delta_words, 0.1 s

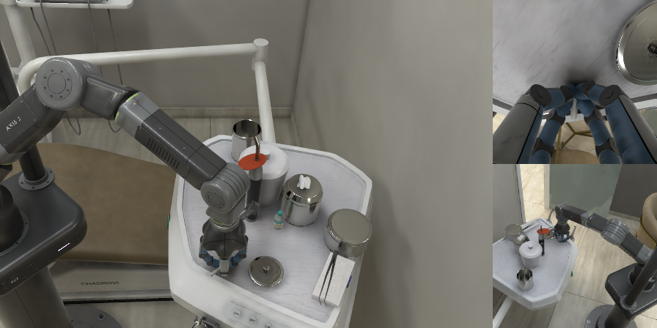R -3 894 601, 0 100 0, 4 0 -100, 4, tips 0 -7 146, 9 1 147, 1 13 146, -14 -1 146. Camera 909, 4 69 72, 100 -5 0

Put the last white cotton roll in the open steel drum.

R left 4 up 9 near 3 tipaway 0 close 4t500503499i495499498m498496498r504501498
